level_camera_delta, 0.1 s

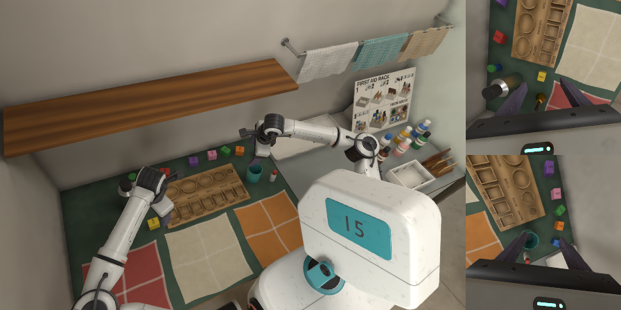R 177 877 700, -10 95 29, 3 -29 96, 86. L -155 884 426, -7 99 14, 74 15 -66, 88. Base. Camera 1792, 9 79 61, 99 -12 0

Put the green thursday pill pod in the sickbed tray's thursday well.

R497503511501515506500 L498506502502485499496
